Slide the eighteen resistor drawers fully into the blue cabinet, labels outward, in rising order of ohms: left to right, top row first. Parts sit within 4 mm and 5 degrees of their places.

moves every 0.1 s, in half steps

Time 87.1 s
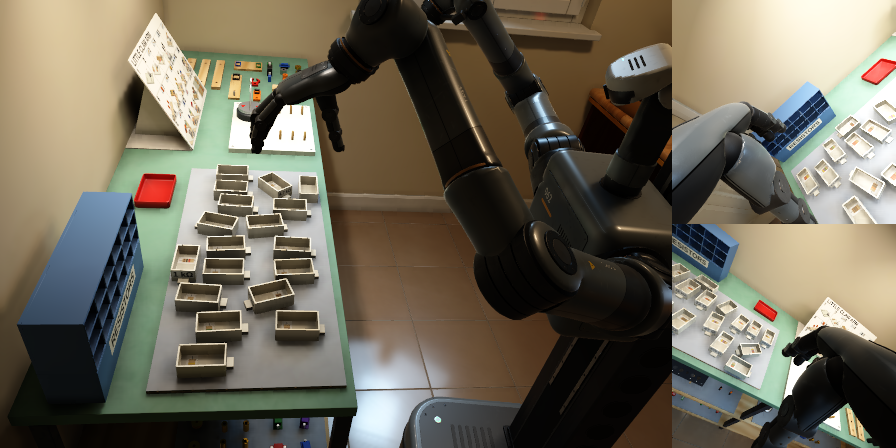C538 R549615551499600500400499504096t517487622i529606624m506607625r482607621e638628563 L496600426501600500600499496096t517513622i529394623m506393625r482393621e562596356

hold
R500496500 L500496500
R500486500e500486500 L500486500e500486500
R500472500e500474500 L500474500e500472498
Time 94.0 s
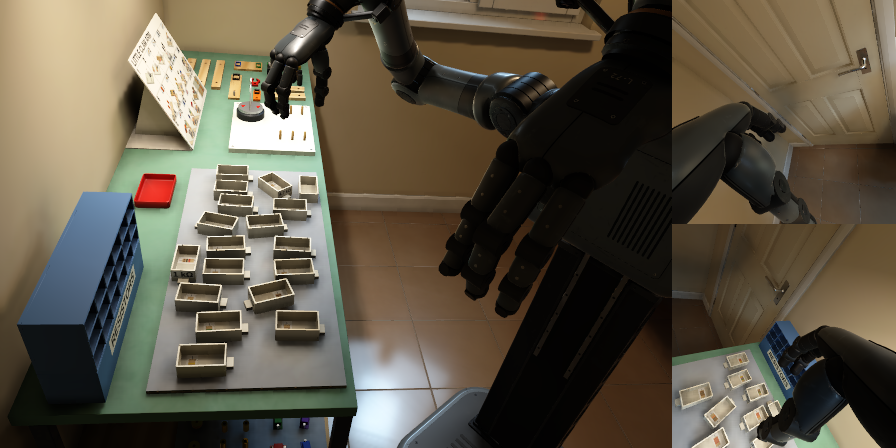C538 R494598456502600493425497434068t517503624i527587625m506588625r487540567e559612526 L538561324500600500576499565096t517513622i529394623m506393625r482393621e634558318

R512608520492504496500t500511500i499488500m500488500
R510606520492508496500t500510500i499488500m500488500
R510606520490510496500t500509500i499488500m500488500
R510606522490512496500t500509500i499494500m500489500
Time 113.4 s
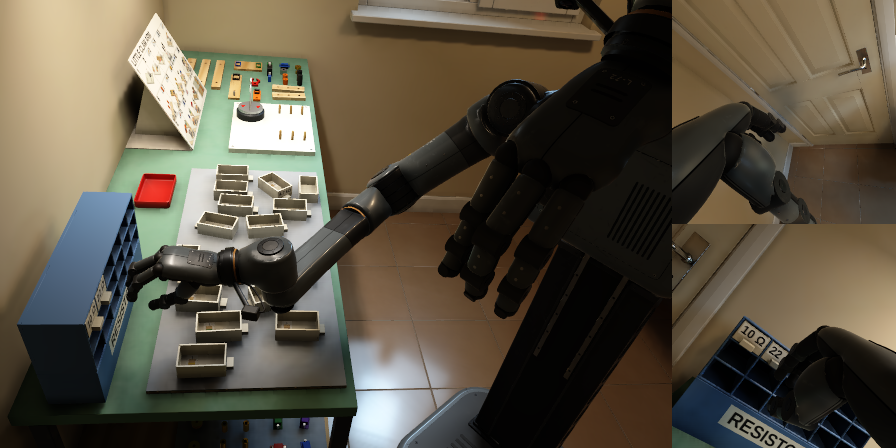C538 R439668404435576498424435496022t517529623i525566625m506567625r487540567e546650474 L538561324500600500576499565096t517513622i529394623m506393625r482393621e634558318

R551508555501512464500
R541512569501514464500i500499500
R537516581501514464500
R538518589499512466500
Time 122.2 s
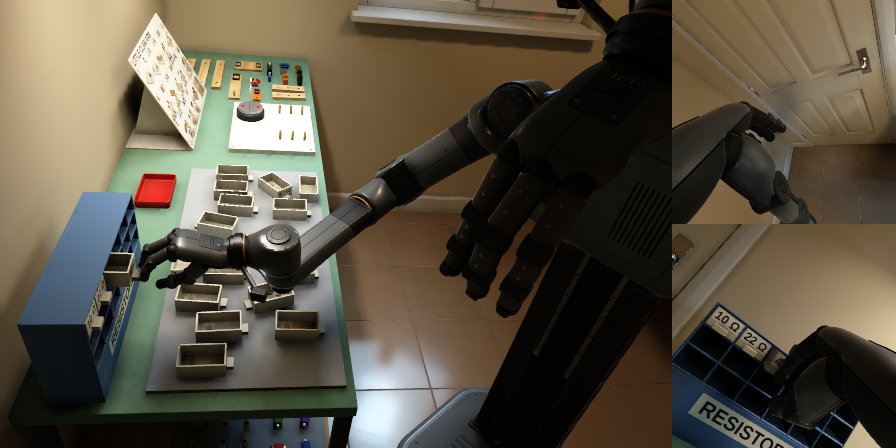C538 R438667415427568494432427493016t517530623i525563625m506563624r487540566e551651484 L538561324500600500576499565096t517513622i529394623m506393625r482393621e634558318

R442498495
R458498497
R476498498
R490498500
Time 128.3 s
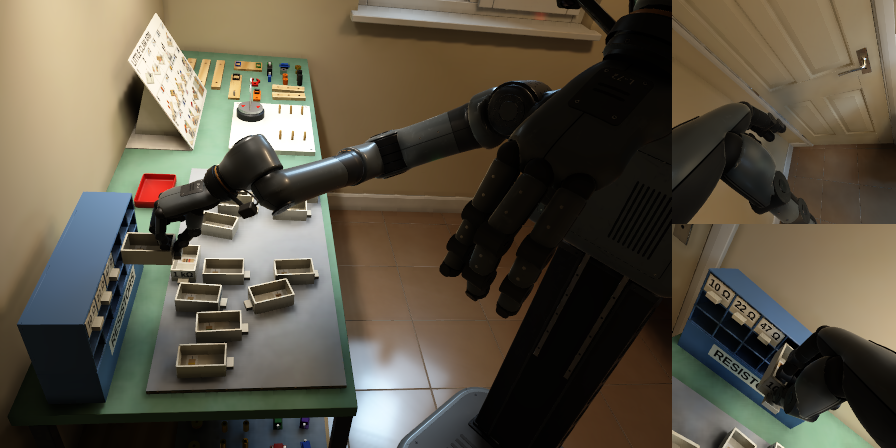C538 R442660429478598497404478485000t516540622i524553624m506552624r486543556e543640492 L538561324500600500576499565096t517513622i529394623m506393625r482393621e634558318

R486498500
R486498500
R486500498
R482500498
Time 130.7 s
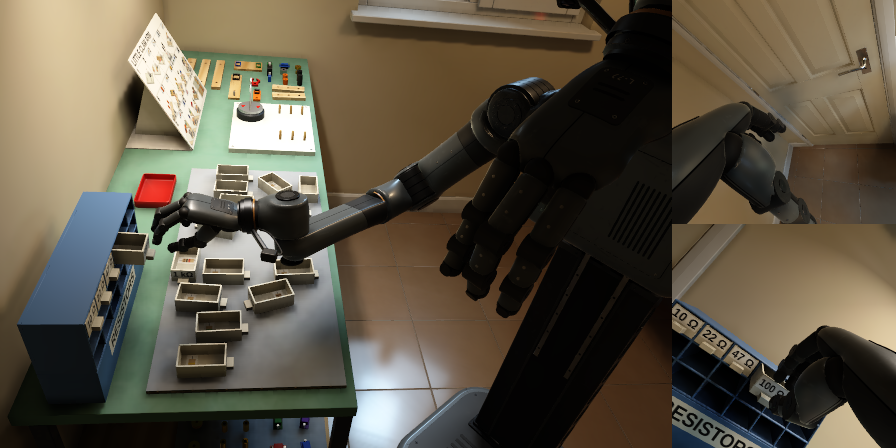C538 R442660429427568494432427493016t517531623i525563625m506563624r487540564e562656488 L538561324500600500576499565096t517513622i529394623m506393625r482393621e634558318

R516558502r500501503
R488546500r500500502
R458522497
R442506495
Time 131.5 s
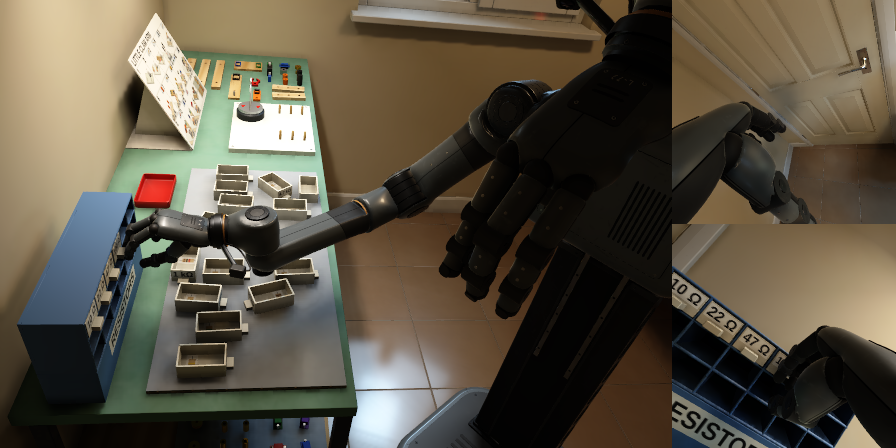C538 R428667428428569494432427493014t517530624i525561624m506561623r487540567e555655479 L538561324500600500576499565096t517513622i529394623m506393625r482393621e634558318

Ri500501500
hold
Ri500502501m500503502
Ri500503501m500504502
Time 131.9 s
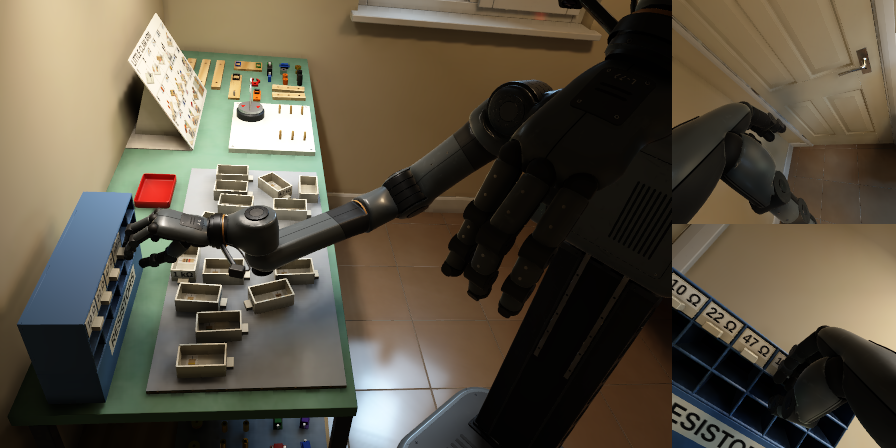C538 R428667428427569494432427493014t517530624i525561624m506560624r487540567e554655479 L539561324500600500576500565096t517513622i529394623m506393625r482393621e634558318

R510502504500500498500t500498500i501506501m500507502e504500514
R532502507502502494500m500508502
R548502517502508484500i500503500m500504500
R553500531500512474500i500499500m500499500
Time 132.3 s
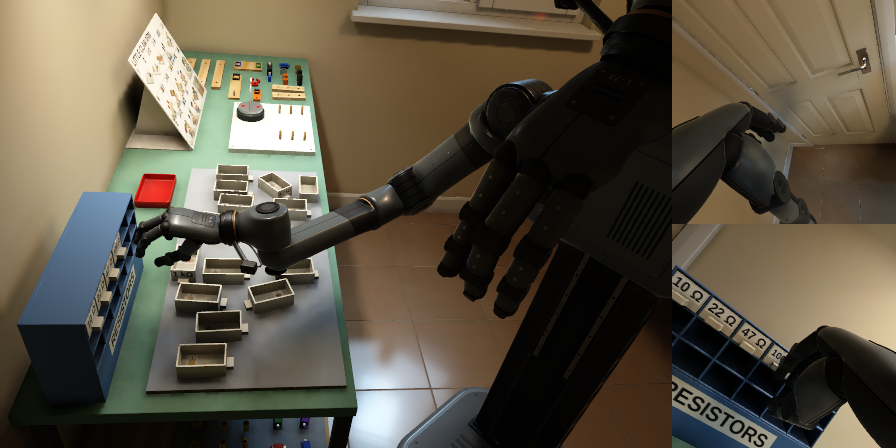C538 R435668431433574497426433496022t517529624i525567625m506568625r487540567e558656483 L538561324500600500576499565096t517513622i529394623m506393625r482393621e634558318

R545504547501514468500m500498499
R531510561501516464500e503486538
R521516572499518464500e499484536
R517516582499518466500
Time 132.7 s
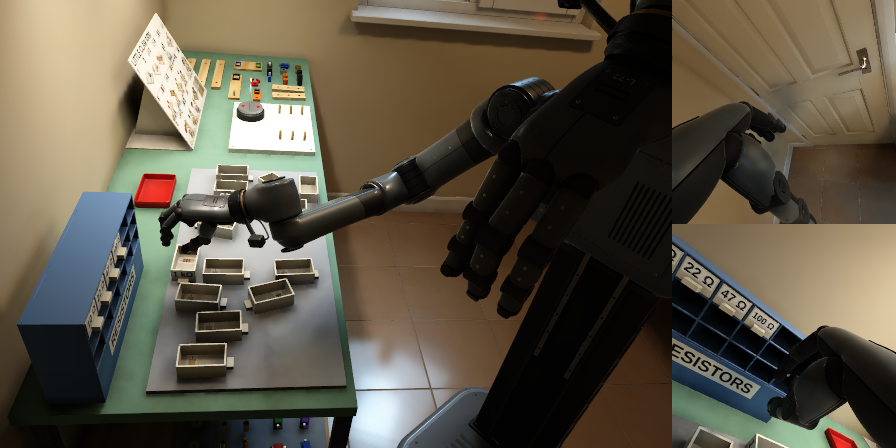C538 R441670443450587503413450505021t517528624i525565625m506566625r487540567e560653491 L538561324500600500576499565096t517513622i529394623m506393625r482393621e634558318

R518516590499516468500
R520516598497514470500
R522516602496512472500
R522518604498510476500
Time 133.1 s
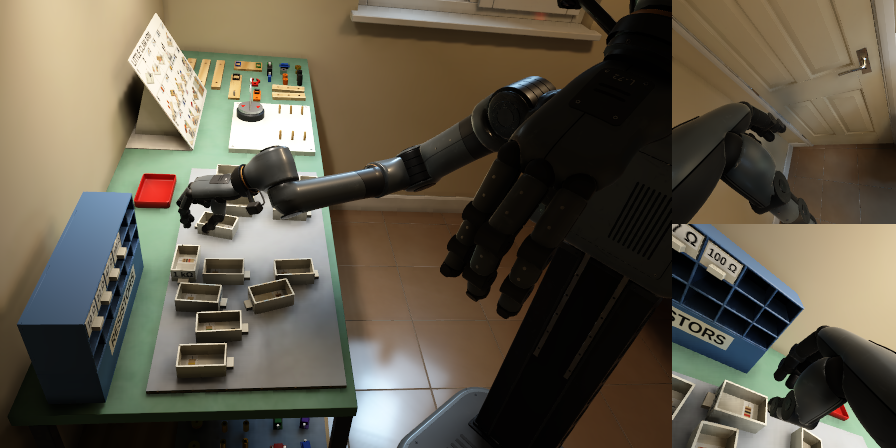C538 R447674467474596505405473516021t517528624i525565625m506566625r487540567e562651499 L538561324500600500576499565096t517513622i529394623m506393625r482393621e634558318

R522520604498506480500e523478550
R522522606498500482500
R522520608498496486500
R524518604498492490500
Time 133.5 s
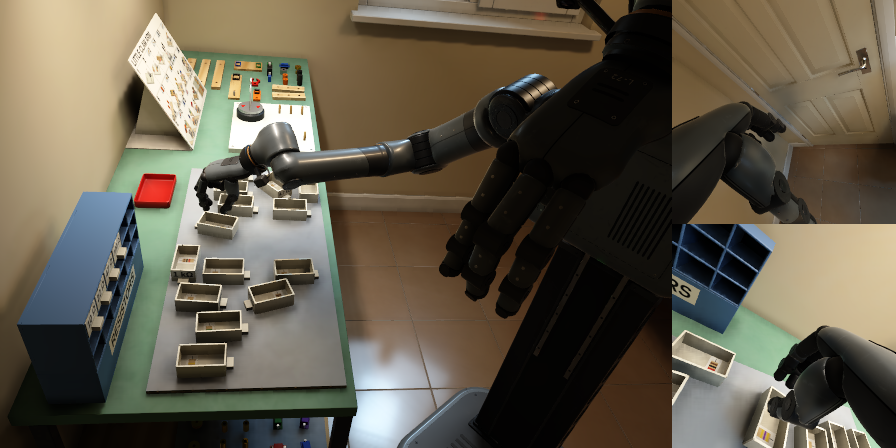C538 R452679490485599503402485516021t517528624i525565625m506566625r487540567e568646510 L538561324500600500576499565096t517513622i529394623m506393625r482393621e634558318

R526520604500488492500
R524520606500486494500
R524520606500482496500
R524520604500478498500e529454548
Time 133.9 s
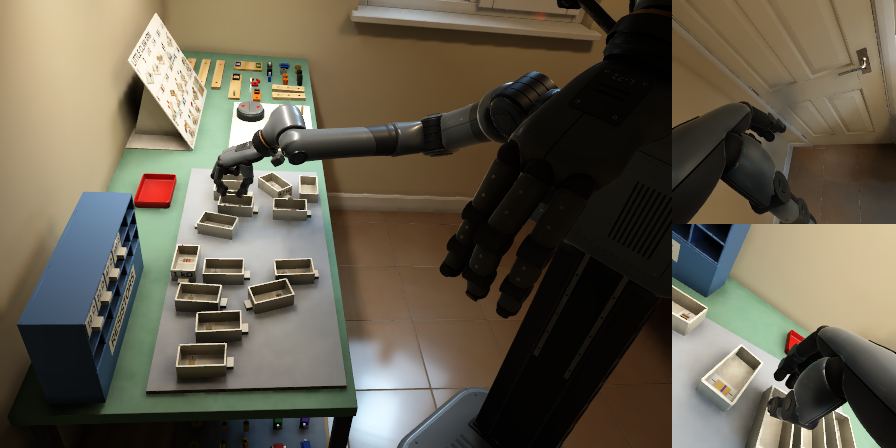C538 R458683513489599502401489504021t517528624i525565625m506566625r487540567e575639519 L538561324500600500576499565096t517513622i529394623m506393625r482393621e634558318

R524522600500476500500
R524524596500476500500
R519526580500480500500
R513522556500488500500
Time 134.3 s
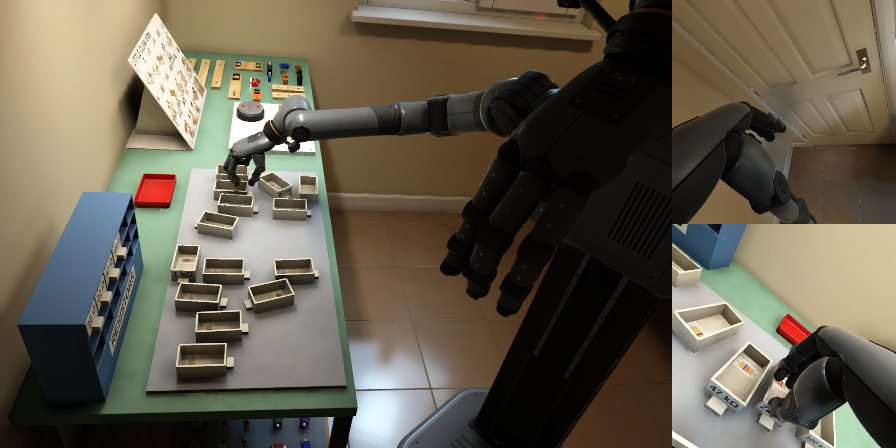C538 R462689532489599500401489488021t517528624i525565625m506566625r487540567e579630527 L538561324500600500576500565096t517513622i529394623m506393625r482393621e634558318

R509516532
hold
hold
hold
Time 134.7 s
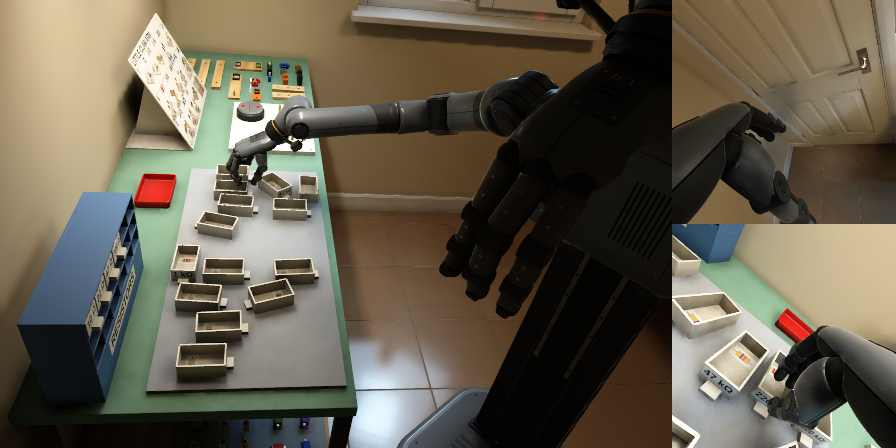C538 R463690535489599500401489487021t517528624i525565625m506566625r487540567e579630527 L538561324500600500576499565096t517513622i529394623m506393625r482393621e634558318

hold
R500514500t500505500i499493500m500495500
R500528502500500498500
R502532502t500505500i499493499m500495500
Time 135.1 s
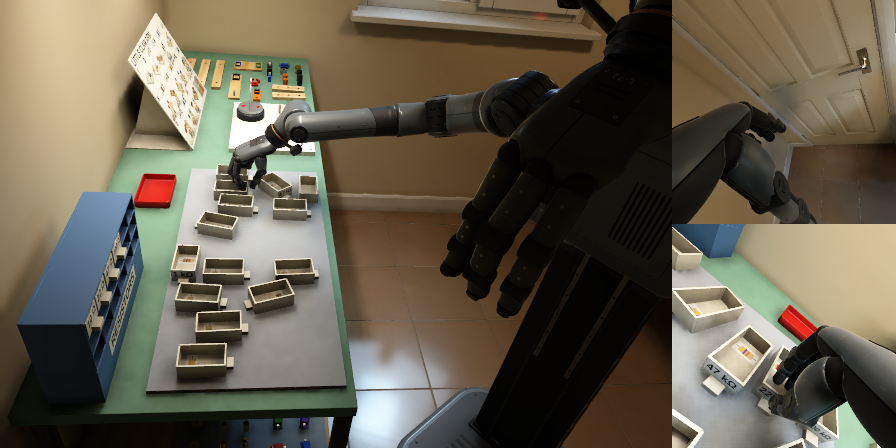C538 R463694535490600500401490487012t517532624i525559625m506561625r487540567e578631526 L538561324500600500576499565096t517513622i529394623m506393625r482393621e634558318

R500526500t500505500i499492499m500495500
R502516500t500504500m500495500
R500504498t500505500i500495500m500495500
Rt500505500i500499500m500495500
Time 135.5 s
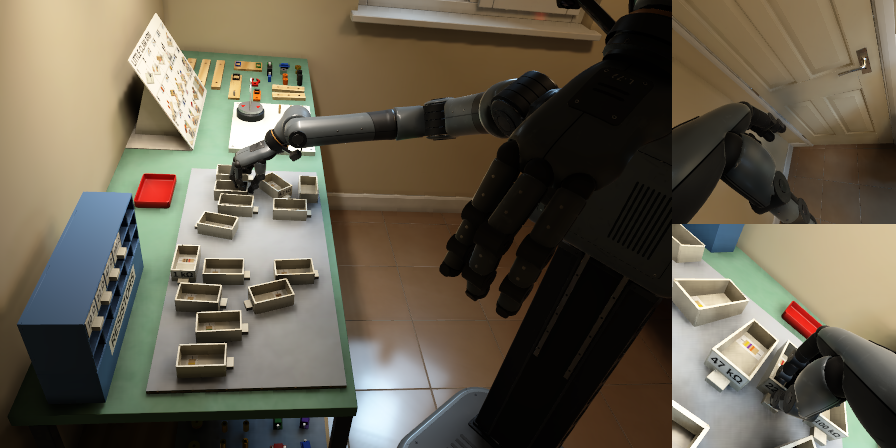C538 R463697535490600500401490488002t517536624i524554625m506556625r487540567e577632525 L538561324500600500576499565096t517513622i529394623m506393625r482393621e634558318

R500496500t500500499m500495500
R500474500t501508497i500495498m500497498
R500450498t502521491i499487495m500492495r500500497
R498428486t504533484i499482492m500488492
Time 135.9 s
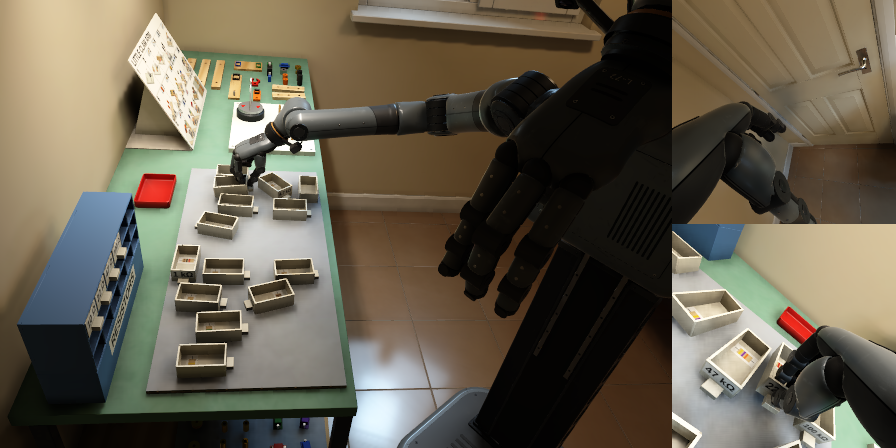C538 R463690534490600500401490488000t516539623i524553625m506553624r487540565e578630527 L538561324500600500576499565096t517513622i529394623m506393625r482393621e634558318

R495422468500500502500t505534482i498481491m500486491r500500497
R491438438500498504500r500500497
R485462412i498480490m500485491r500500497
R482474400498500502500t506532483r500500497
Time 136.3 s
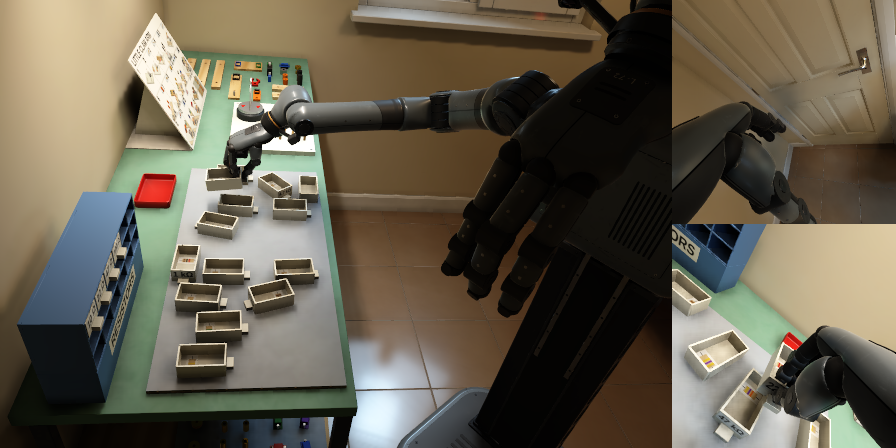C538 R460678519488599500402488487000t516540622i524553625m506553623r487540562e579628528 L538561324500600500576499565096t517513622i529394623m506393625r482393621e634558318

R480476400498500504500r500500497
R482476400498498504500
R484476400498498504500r500501497
R484474398498498504500
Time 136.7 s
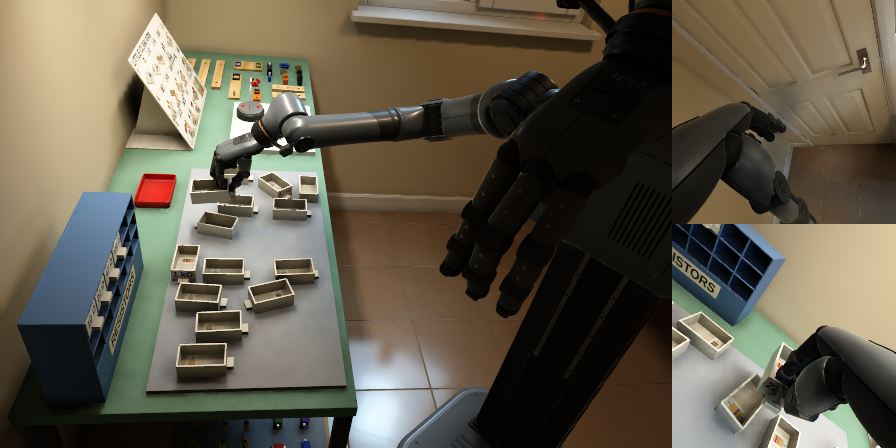C538 R456673497485599499402485486000t516540622i524553625m506553623r487541558e575632524 L538561324500600500576499565096t517513622i529394623m506393625r482393621e634558318

R482474400500498504500
R482474398500500504500m500486492r500501499
R482476400498500504500
R482476400498498504500
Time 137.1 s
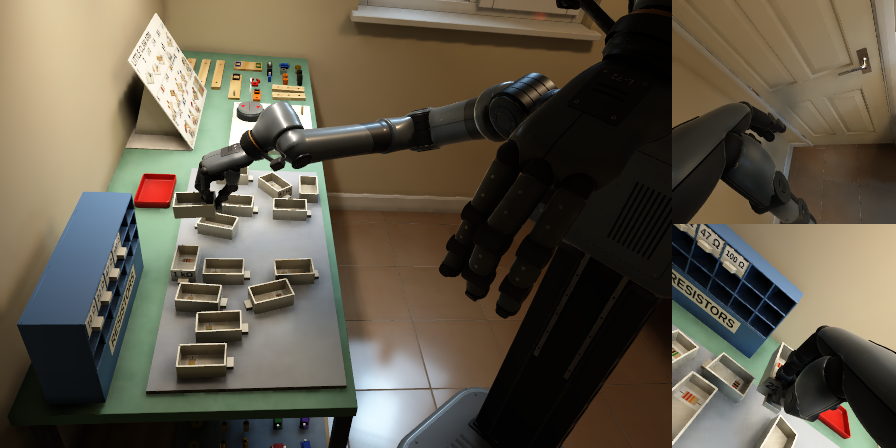C538 R452667475482598498403482486000t516540622i524553625m506553624r487542557e567636518 L538561324500600500576499565096t517513622i529394623m506393625r482393621e634558318

R482474400500498504500
R484474400500498504500
R482476400498498504500
R478476406498500504500
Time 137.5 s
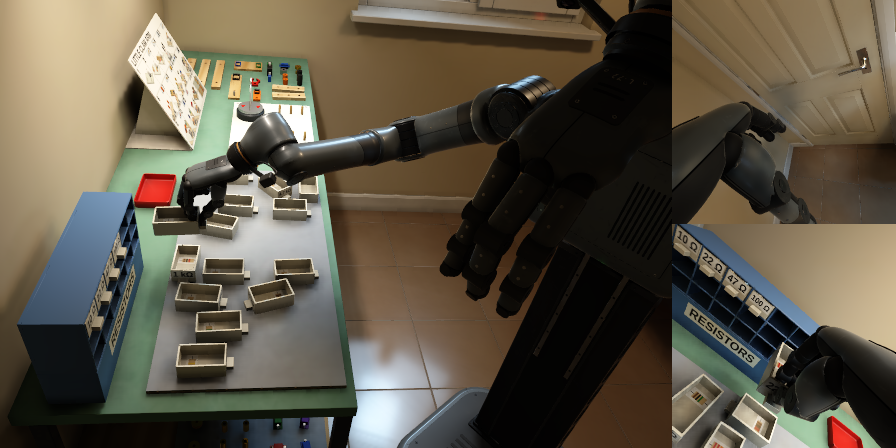C538 R448662453480598497403480485000t516540622i524553625m506553624r487542557e556638509 L538561324500600500576500565096t517513622i529394623m506393625r482393621e634558318

R477480418498500504500
R471486446
R470494475
R480498492
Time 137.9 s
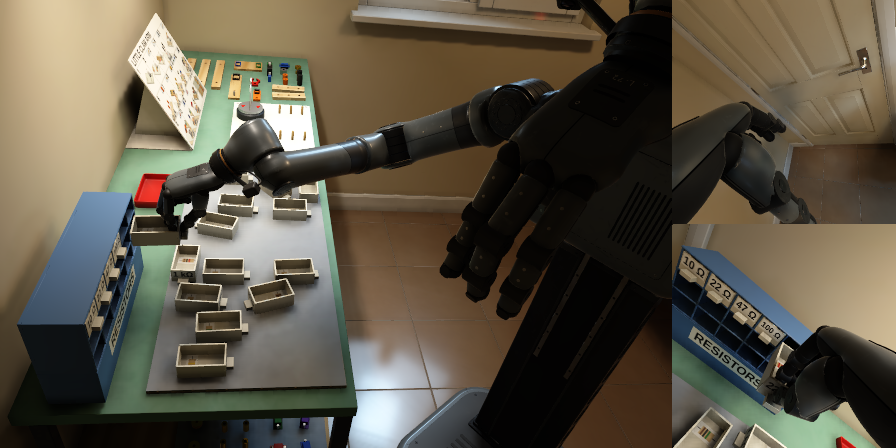C538 R442660443479598497404478485000t516540622i524553625m506553624r487542557e548638500 L538561324500600500576499565096t517513622i529394623m506393625r482393621e634558318

hold
hold
hold
R496498500496506502500
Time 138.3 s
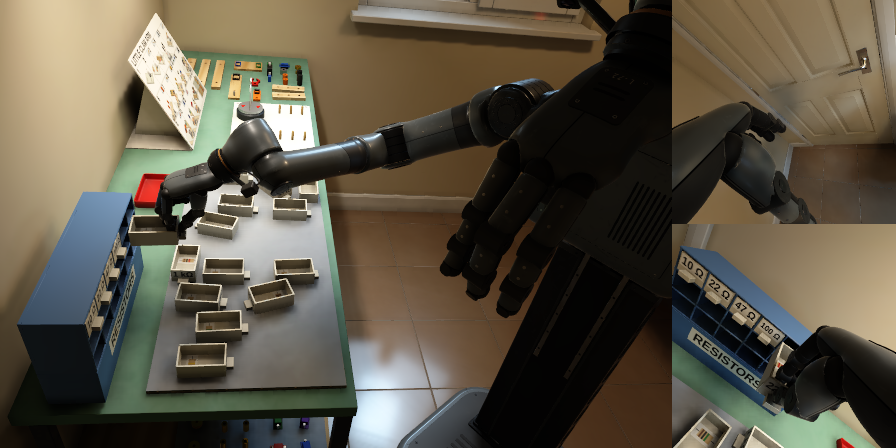C538 R441660444478598496404478485000t516540622i524553625m506553624r487542557e547638500 L538561324500600500576499565096t517513622i529394623m506393625r482393621e634558318

R488498500492510502500
R486498500494508502500
R486498500
R486500500
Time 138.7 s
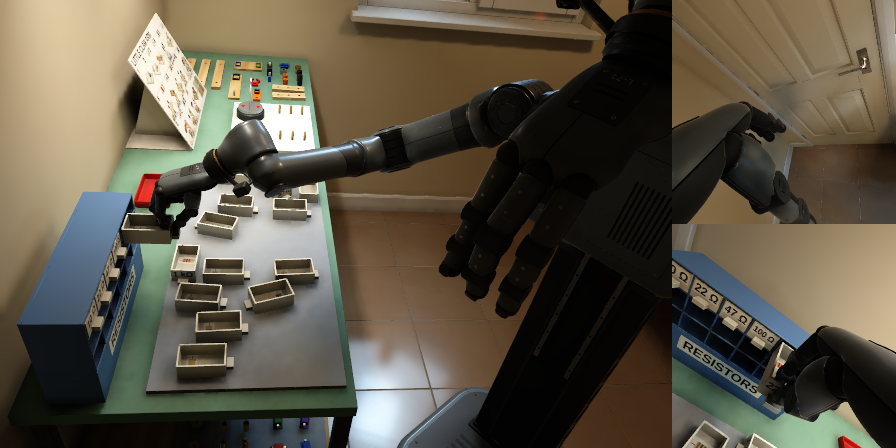C538 R438660443477597494403477491000t516540622i524553625m506553624r487542557e547639498 L538561324500600500576499565096t517513622i529394623m506393625r482393621e634558318

R484500498t507532484i498479490r500501499
R478498496
R474498498500500502500
R472498498498500510500
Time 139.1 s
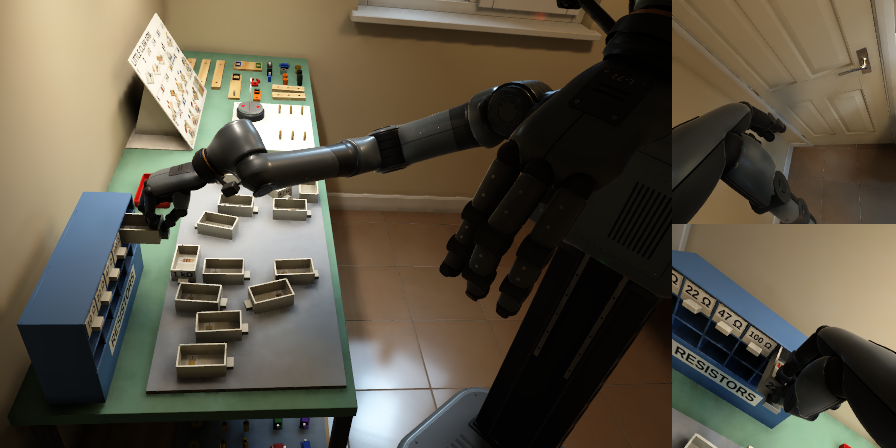C538 R433659443476597494404475491000t517540623i524553625m506553624r486543556e544638495 L538561324500600500576499565096t517513622i529394623m506393625r482393621e634558318

R476500498498500516500
R486500498498500514500
hold
hold
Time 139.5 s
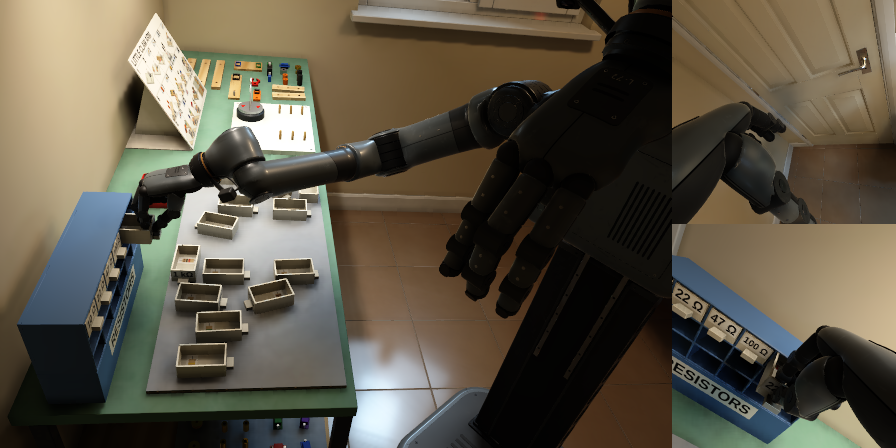C538 R430660443469595493406468491000t517540623i524553625m506553624r486543556e544639494 L538561324500600500576499565096t517513622i529394623m506393625r482393621e634558318

Ri498478489
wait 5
R500494500500502514500t503517493i499488495m500493496
R502492500500502528500t500501500i500499500m500499500
R504486502501502534500t500499500i500501500m500501500
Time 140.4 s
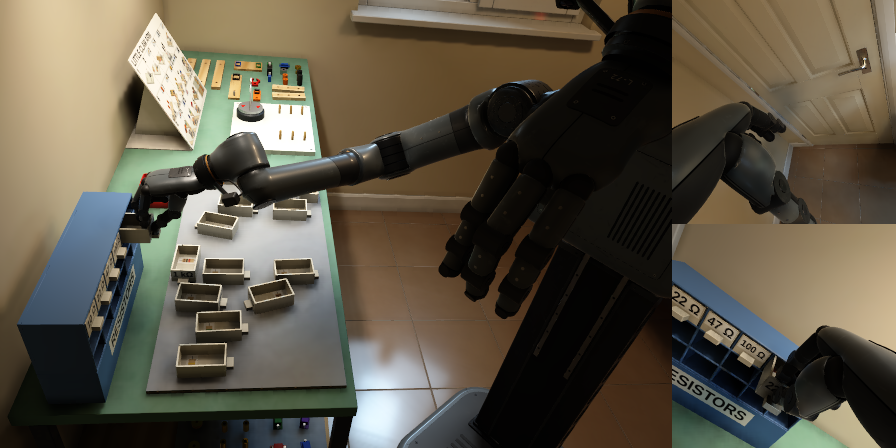C538 R430659443460591494409459491000t517539623i524554625m506554624r486543556e547642494 L538561324500600500576499565096t517513622i529394623m506393625r482393621e634558318

R506478500499502534500t500499500i500501500m500501500
R510478500499502534500t500499499i500501499m500501499
R518482502499502534500t500499499i500502499m500502499
R530494501499502534500t500493500i501509500m500507500r500499504
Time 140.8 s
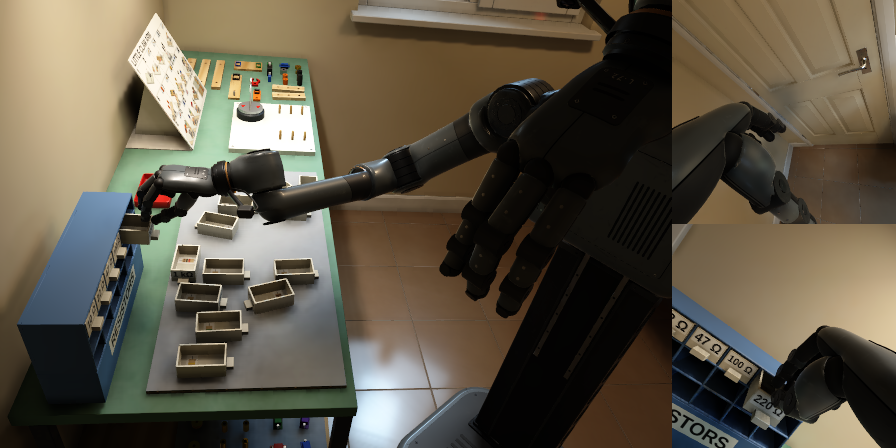C538 R432654443438578494422438493002t516537623i524556625m506556624r486543556e555650493 L538561324500600500576499565096t517513622i529394623m506393625r482393621e634558318

R540510503501502530500t500494501i501508500r500497506e570550479
R546534505500502518500r500498507e568540483
R544552503500500508500r500499506
R526560502m500501500r500500505
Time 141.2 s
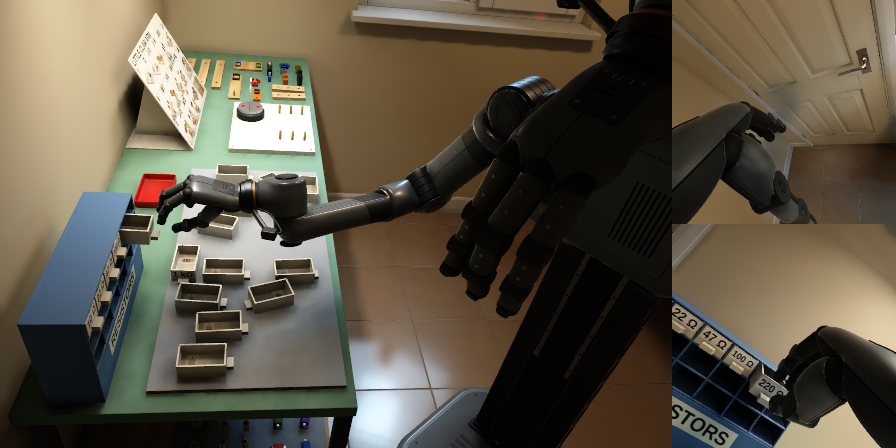C538 R441659443427569494432427493015t516531624i525563625m506562624r487540563e569659489 L538561324500600500576499565096t517513622i529394623m506393625r482393621e634558318

R502556502
R474534498
R450512495
R440500493
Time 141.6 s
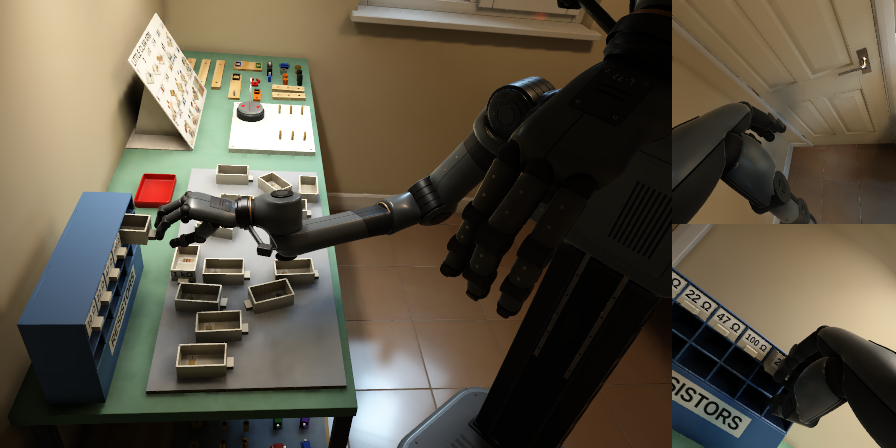C538 R438667443427569494432427492016t516531624i525563625m506563624r487540566e568661482 L538561324500600500576499565096t517513622i529394623m506393625r482393621e634558318

R442498495
R458498497
R474498498
hold
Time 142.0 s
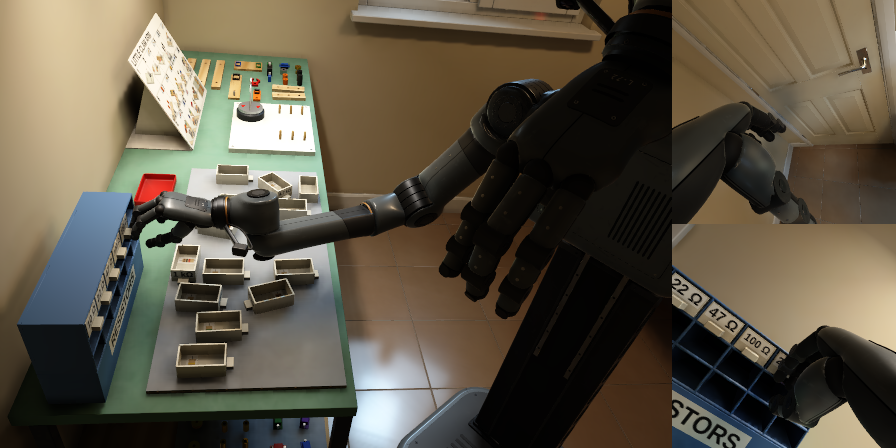C538 R427667441428569494432427492014t516531624i525562624m506561623r487540566e560658477 L538561324500600500576499565096t517513622i529394623m506393625r482393621e634558318

hold
Rm500503501
hold
R500500502t500498500i500504501m500506502
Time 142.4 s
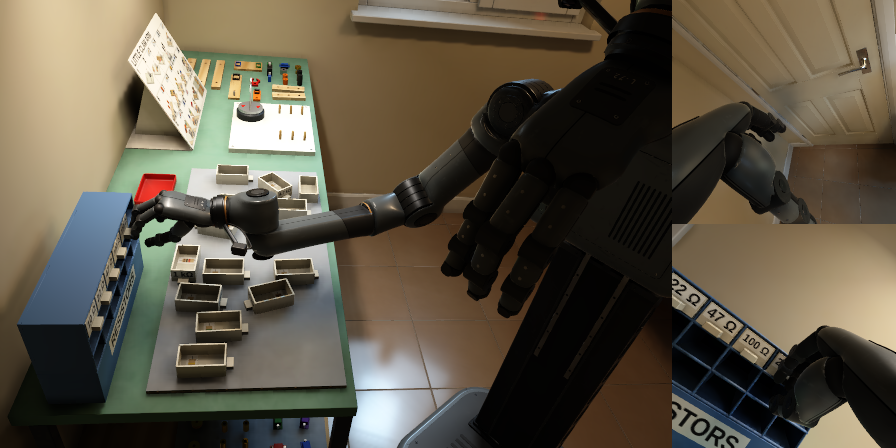C538 R427667442427569494432427492014t516531624i525562624m506561623r487540566e560658477 L538561324500600500576500565096t517513622i529394623m506393625r482393621e634558318

R520500504500502496500i500505501
R542500507502506490500i500505501m500507502e521498548
R552500513506510482500i500501500m500501500e517492562
R554502519510514472500m500499499
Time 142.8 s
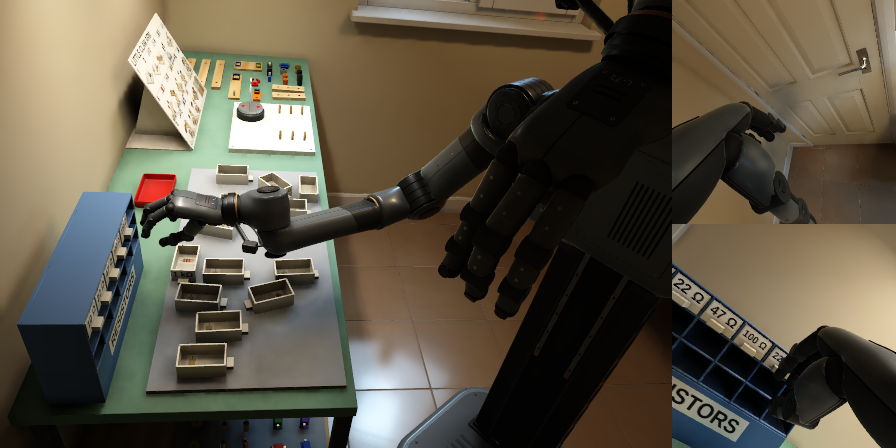C538 R434667444432573498427432494022t516529624i525566625m506568625r487540566e563658485 L538561324500600500576499565096t517513622i529394623m506393625r482393621e634558318

R550508527509516468500m500498499
R547510535507518468500
R545512545505518468500m500499500
R547514555505518466500
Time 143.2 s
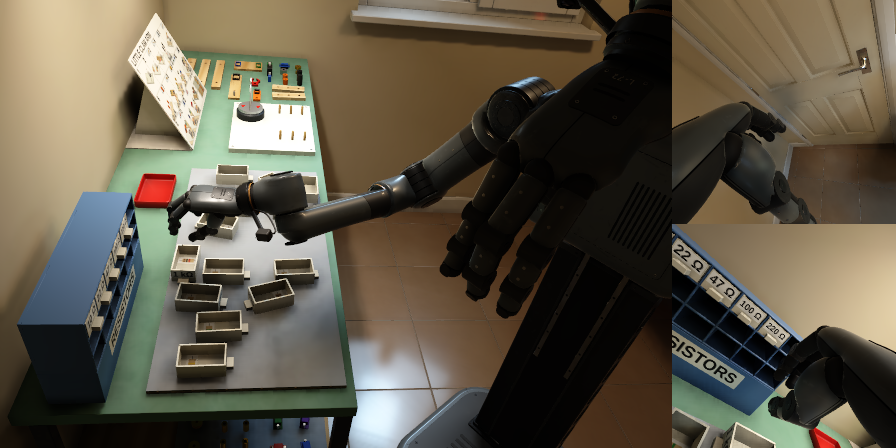C538 R445669452451587510413451502020t516529624i525566625m506566625r487540566e565656492 L538561324500600500576499565096t517513622i529394623m506393625r482393621e634558318

R553516565505518466500e512492528
R557518571505518468500e519492530
R561518577504516472500e529494532
R563520579502512474500e539494535
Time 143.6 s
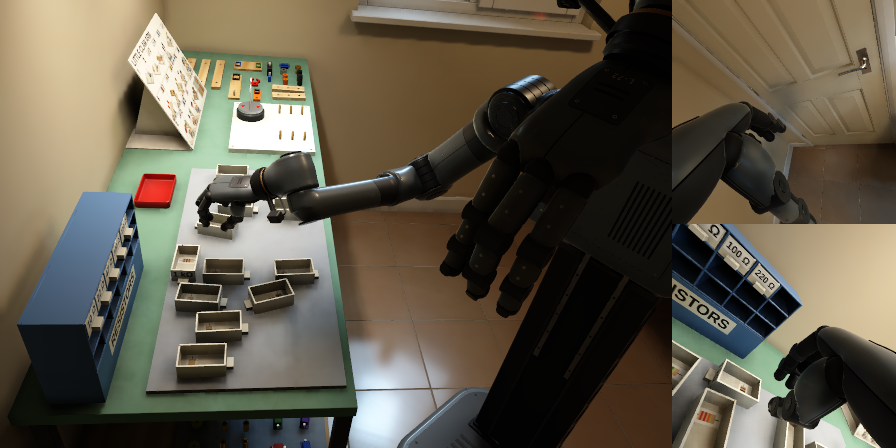C538 R458673467474595518405472512020t516529624i525566625m506565625r487540566e570655499 L538561324500600500576499565096t517513622i529394623m506393625r482393621e634558318

R565522581502508476500e549492539
R565522581502504480500e557490543
R567522583502498486500
R567520581502492488500
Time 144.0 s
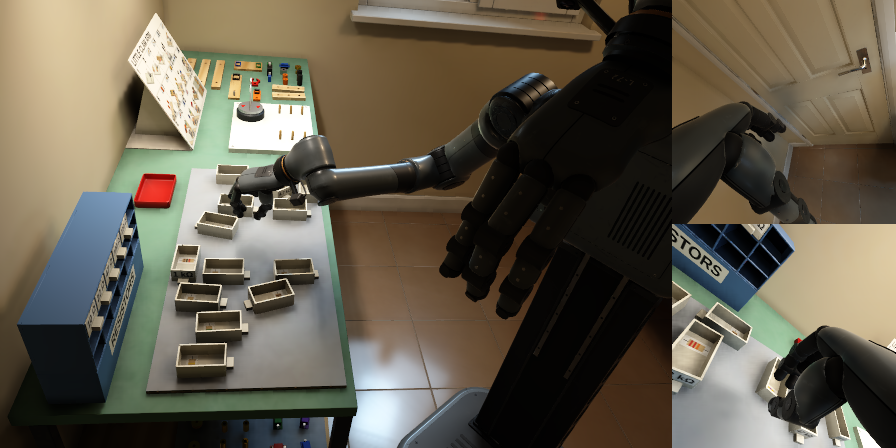C538 R471678483487597519402484515020t516529624i525566625m506565625r487540566e583652508 L538561324500600500576499565096t517513622i529394623m506393625r482393621e634558318

R567520581502488490500
R569522581500484494500
R569522579500480496500e593452544
R569524581500476498500e591442542
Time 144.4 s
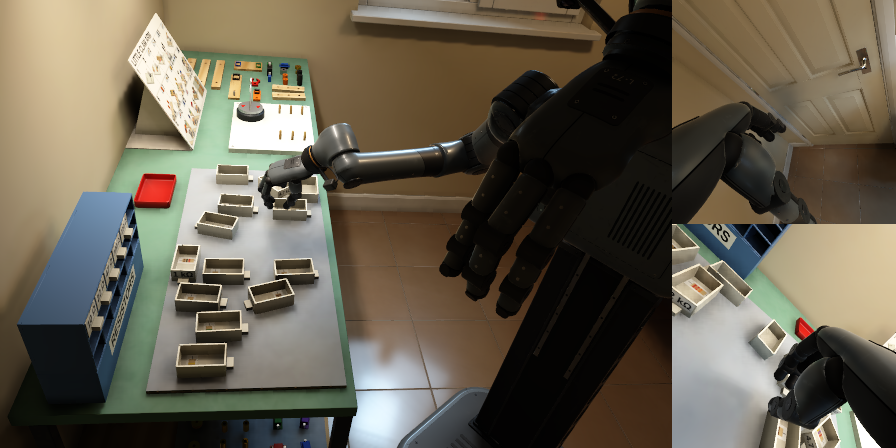C538 R488683502491598519400490502020t516529624i525566625m506565625r487540566e602645518 L538561324500600500576499565096t517513622i529394623m506393625r482393621e634558318

R565526577500476498500e583440537
R557528569500478500500e566442529
R545524551500484500500
R529520534500492500500
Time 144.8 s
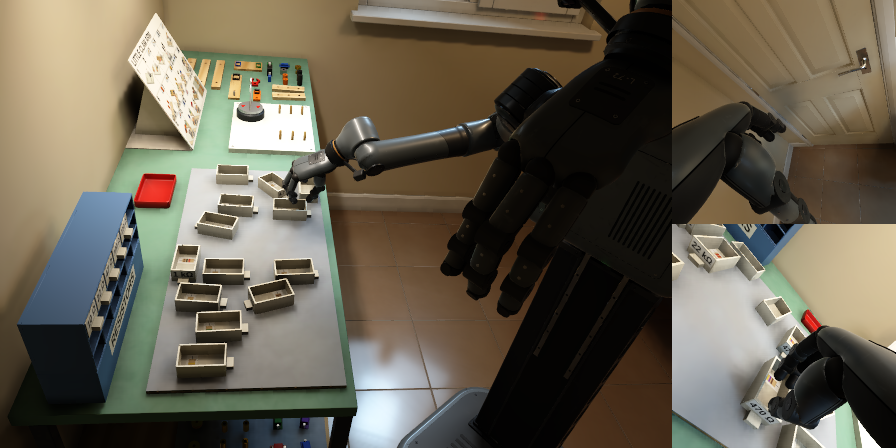C538 R499688516489598517401491487020t516529624i525566625m506565625r487540566e617633524 L538561324500600500576499565096t517513622i529394623m506393625r482393621e634558318

R514512518
hold
hold
hold
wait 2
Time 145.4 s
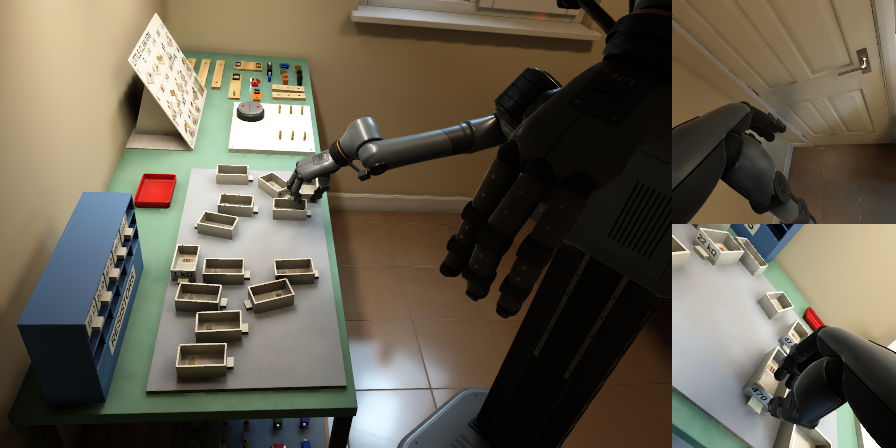C538 R502690519488598517402491485020t516529624i525566625m506565625r487540566e619632524 L538561324500600500576499565096t517513622i529394623m506393625r482393621e634558318

R500502498
hold
hold
hold
R502514500t501505500i499493500m500495500
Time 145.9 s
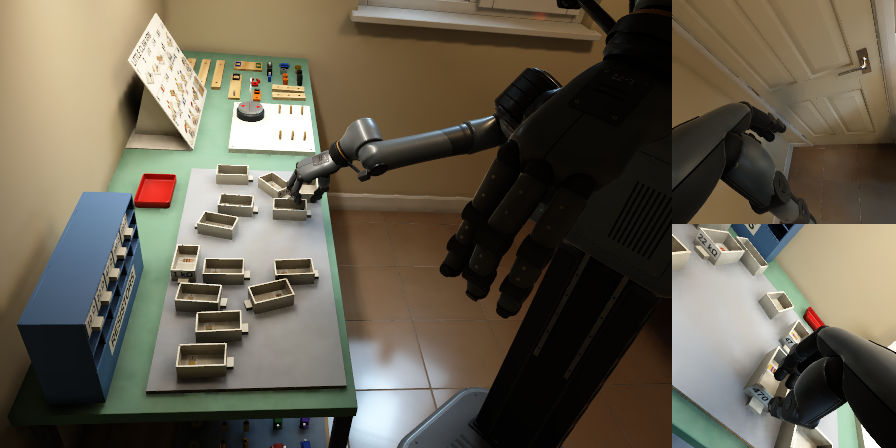C538 R502690519488598517401491485020t516529624i525566625m506565625r487540566e619632524 L538561324500600500576499565096t517513622i529394623m506393625r482393621e634558318

R502528500
R500530500t500505500i499493500m500495500
R500526502500500498500t500505500i499493499m500495500
R500516500t500504500i499493499m500495500
